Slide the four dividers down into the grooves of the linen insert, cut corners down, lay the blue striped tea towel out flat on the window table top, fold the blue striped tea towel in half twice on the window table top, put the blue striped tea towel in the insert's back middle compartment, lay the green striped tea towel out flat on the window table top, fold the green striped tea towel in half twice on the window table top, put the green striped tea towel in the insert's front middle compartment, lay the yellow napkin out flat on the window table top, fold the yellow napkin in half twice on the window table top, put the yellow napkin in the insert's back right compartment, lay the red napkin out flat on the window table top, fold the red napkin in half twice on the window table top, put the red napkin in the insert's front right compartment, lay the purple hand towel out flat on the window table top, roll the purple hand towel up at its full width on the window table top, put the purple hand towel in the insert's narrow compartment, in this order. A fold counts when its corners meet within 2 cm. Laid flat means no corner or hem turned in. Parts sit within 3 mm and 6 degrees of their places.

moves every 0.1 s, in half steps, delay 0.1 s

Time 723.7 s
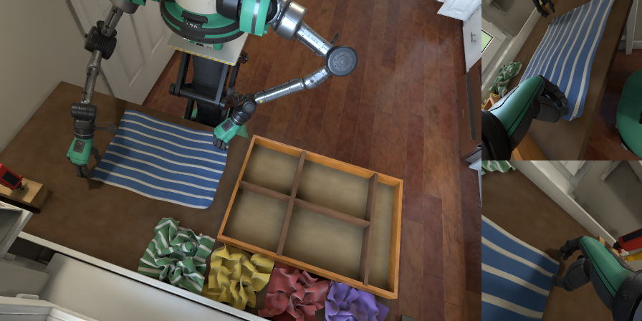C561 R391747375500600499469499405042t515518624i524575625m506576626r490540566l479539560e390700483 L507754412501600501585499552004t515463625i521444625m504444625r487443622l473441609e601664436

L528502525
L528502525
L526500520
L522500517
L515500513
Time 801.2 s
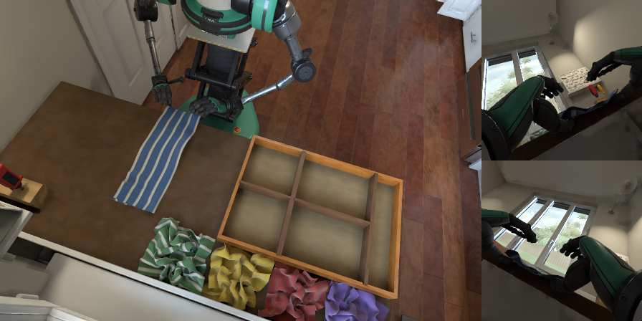C561 R451750450528520406506402481066t515509624i521589626m504590626r487590621l473591608e415725570 L478750441422520441517598511067t515493624i521411625m504411626r488411622l472409609e591724487

L501496502
R500498500 L500498500
hold
hold
R498506501t501503500i500498500m500497500r500497500l500497501 L500506500t501496500i500503500m500503500r500502500l500503501
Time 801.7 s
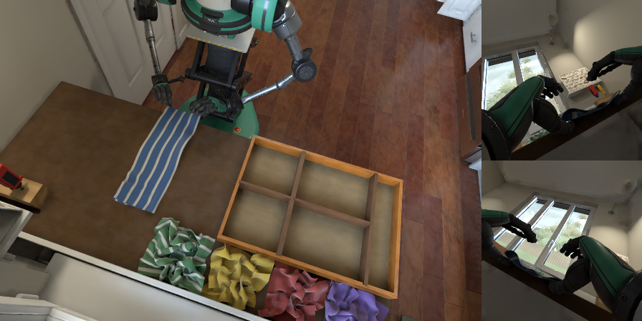C561 R451749450528520406506402481070t514504624i521589626m504590626r487590621l473591608e414725570 L478749441422520441517598511070t514496624i521411625m504411626r488411622l472409609e592723487

R497510503t501506500i500496500m500495500r500495500l500495501 L501510502t501493500i500505500m500505500r500505500l500505501
R498512501r500495500l500495501 L501512502i500505500m500505500
R498512499500498500500t500505500i500496500m500495500r500495500l500496500 L502512501t500494500i500505500m500505500r500505500l500503500
R498514501t500505500i500496500m500495500r500495500l500496500 L500514500502502501500t500495500i500505500m500505500r500505500l500503499
R498514501i500496500m500495500r500495500 L499514502t500495500i500505500m500505500r500505500l500503500
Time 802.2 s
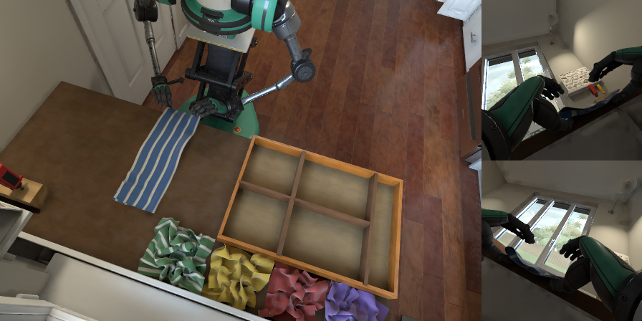C561 R450752450528520406506402481058t515511624i521584626m504583626r487583621l473584610e414725570 L478752441422520441517598511055t515488624i521417625m504417626r488417622l472415610e591724487

R498514499t500504500i500495500m500494500r500495500l500497500 L501512502t500496500i500505500m500505499r500505500l500504500
R498512499t500504500i500495500m500494500r500495500l500497500 L502512501t500496500i500505500m500506499r500505500l500505500
R499512502t500504500i500495500m500494500r500495500l500497500 L502512501t500497500i500505500m500505500r500505500
R499514502t500504500i500494500m500494500r500495500l500497500 L500512500t500497500i500505500m500504500r500505500l500504500
Rt500504500i500494500m500494500r500495500l500497500 Lt500497500i500505500m500504500r500505500l500505500
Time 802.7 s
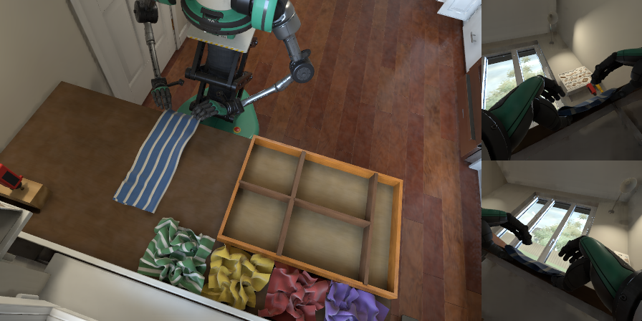C561 R450756451528520406506402481043t515517624i521576626m504574626r487575622l473579610e415726568 L478755442421520442517598512041t515482624i521425625m504426625r488425622l472422609e589725487

Rt500504500i500494500m500494500r500495500l500497500 Lt500497500i500505500m500505500r500505500l500505500
Rt500504500i500494500m500494500r500495500l500497500 Lt500497500i500505500r500505500l500505500
Rt500504500i500494500m500494500r500495500l500497500 Lt500496500i500505500m500504500r500506500l500505500
Rt500504500i500494500m500494500r500495500l500497500 Li500505500m500504500r500506500l500505500
Rt500504500i500494500m500494500r500495500l500496500 Lt500496500i500505500m500504500r500506500l500505500
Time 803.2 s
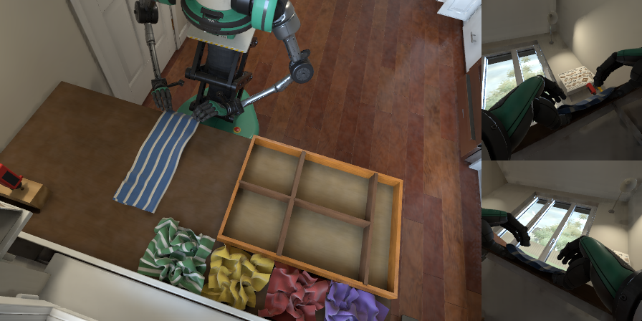C561 R450756451528520406506402481027t515523624i521566626m504564626r487567622l473574610e415726568 L478756442421520442517598512029t515477624i521433625m504432625r488434622l472430609e589725487

Rt500504500i500494500m500494500r500495500 Lt500496500i500505500m500504500r500506500l500506500
Rt500504500i500494499m500494499r500495500l500496500 Lt500496500i500505500m500505500r500506500l500506500
Rt500505500i500493499m500494499r500495500l500495500 Lt500496500i500505500m500505500r500506500l501506500
Rt499505500m500494500r500495500l500495500 Lt500496500i500505500m500505500r500506500l501506500
Rt499505500i500496500m500495500r500495500l500494500 Lt499496500i500505500m500505500r500506500l500506500
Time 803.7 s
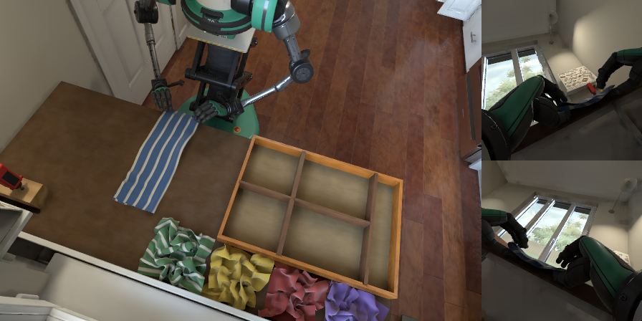C561 R450756451528520406506402481011t516529624i521556625m504554625r487559622l472568610e415726568 L478756442421521442517598512016t516471624i521441626m504440625r488443622l472439609e589725487

Rt500505500i500496500m500495500r500495500l500494500 Lt499496500i500505500m500505500r500506500l500505500
Rt500505500m500495500r500495500l500494500 Lt500496500i500506500m500505500r500506499l500506500
Rt500505500i500496500m500496500r500495500l500494500 Lt500495500i500506499m500505500r500505499l500506500
Rt500506500i500496500r500495500l500494499 Lt500495500i500506499m500505500l500506500
Rt500507499i500495499r500495500l500494499 Lt500495500i500504499m500505500
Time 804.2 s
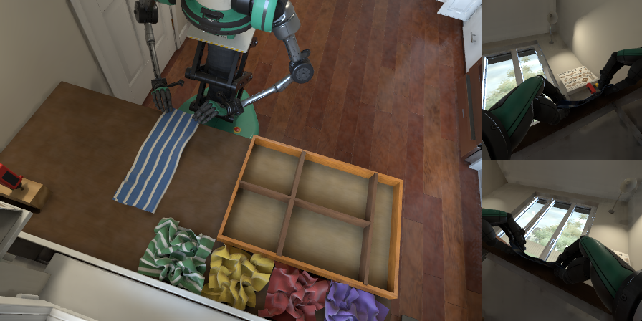C561 R450756451528520406506402481001t515535625i521552626m504549627r487551622l472558610e415726568 L478756442421521442517598512001t515465624i521450625m504448625r488452621l472449610e589725487

Rt500509499l500494500 Lt500494500i500504499m500505500
Rt501513496i499493498m500495497l501494500 L500500500t500493500
Rt502524491i498488495m501492496 Lt501488496i499507497m501504497
Rt504533485i498481492m501489494 Lt502476491i498514495m501508496
Rl500499500 Lt503467484i497519491m501511494
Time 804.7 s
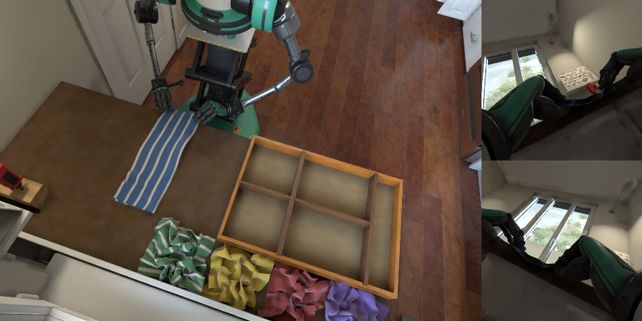C561 R450756451528520406506402481000t514536626i520549625m504549627r487548622l473549609e415726568 L478756442421521442517598512000t515464625i522449626m504450626r488453621l472451610e589725487

Rt504530487i500485494m502490495 Lt503467485
Rt503522492i500490496m503493496
Rt503519494i502491497m502493497
Rt503518494m500494497
hold
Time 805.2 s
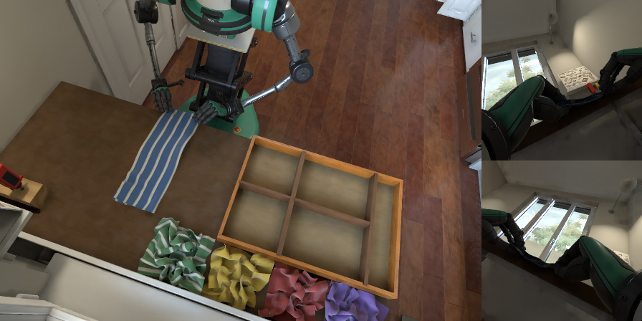C561 R450756451528520406506402481000t515536626i521550625m504549627r487547622l473549609e415726568 L478756442421520442517598512000t515463625i522450626m503451626r488453621l472451610e589725487

hold
Rt502519493m501493496
Rt502520493
Ri498490496
Rt502521493
Rm500492496
Rt502518494i499491497m500493497
hold
Ri500490496
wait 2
Rt502519494
Rt502520493 L500498500
R499490498502500501500t502521493i498491497 L501490496501500498500e507498506
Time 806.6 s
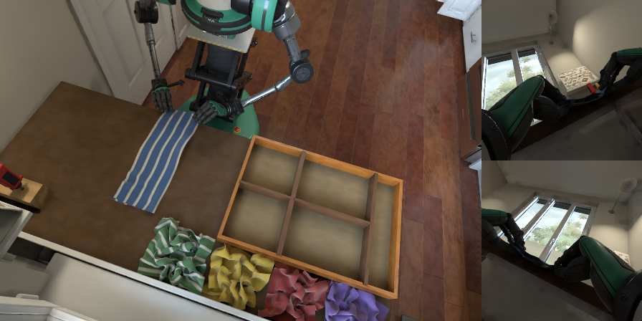C561 R450756451528520406506402481000t514536626i522549625m503549627r487547622l473549609e415726568 L478756442421521442517598512000t515463625i522450626m503451626r488453621l472451610e589725487

R498480493506500502500m501493496 L500482494503500497500
R497466489508500502500t502519494i498492497 L499470489505500495500
R495456482510500503500t502521492i498489495 L496458484506500493500
R493452481512500503500t502519493i498490496 L493452481507500490500t502475490i498515494m502507496
R491448481513502504500t502518494 L491446479510498488500t501483494i498511496m501505498
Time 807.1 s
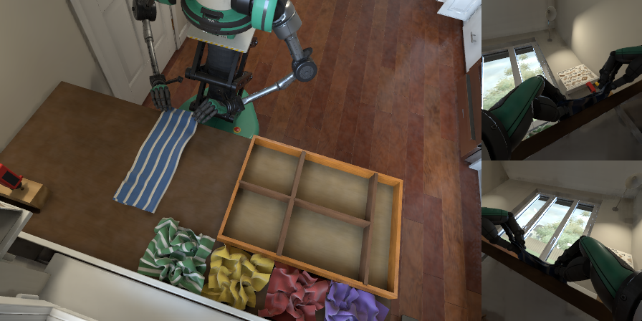C561 R449751449528526408507403475000t514537625i522550626m503548626r487547622l473549609e412724570 L478750440422525442520597515000t515463625i522450626m503452626r488453621l472451610e592723487

R490444476517502505500 L493444475510498486500
R489444472519500505500 L491444473511500482500
R488448468521500508500t502519493 L490448468514500481500
R489452466523500508500t503522492i499487495 L489454466516500482500t502479492i500512495m501506497
R490458468521500506500t503525490i499486494m502493496 L490460468513500483500t502476491i499513494
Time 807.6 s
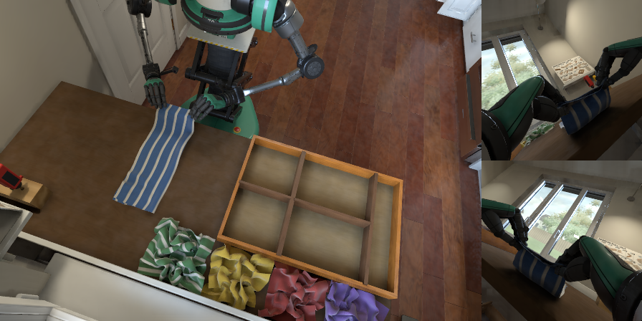C561 R446738442526541413512409460000t514537625i521551626m503548626r487547622l473549609e408720572 L476737433427542445534591525000t515464625i520450625m503452626r488453621l472451610e598719487

R491464473519500505500t503527489i498485494m502492496 L491462473511500484500t503473489i498514494m502507496
R491466474517500505500t504530487i498484493m502491495 L489462474510500486500t503470488i498515494m502507496
R488462468521500508500t504532485i499481491m501490494 L488458470513500485500t504468486i500517492m502508495
R488460461523500508500i503481492 L487460465514500481500t504467485i498517492
R489460466521500506500 L489466466514500479500m500509495
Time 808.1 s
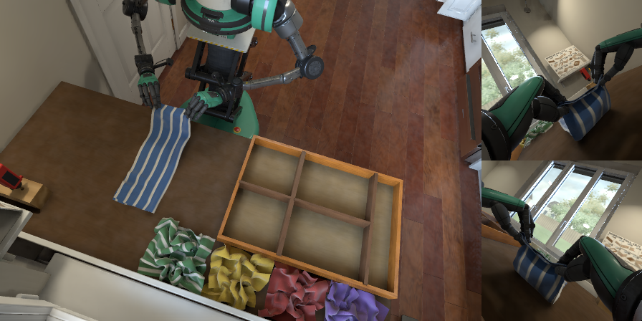C561 R444729435524558422517419444000t515538625i518551626m506549626r487547622l473549609e403720566 L473728426434557451546582534000t515464625i521450625m505452626r488453621l472451610e597718482

R491466474517502505500 L492472471513500483500
R491474481513502504500 L495476480510500488500
R494480486510500503500t503529488i500483493m499490495 L498482487507500491500
Rt503531486i500482492 L500490494
Rt503532485i499481491m499489494
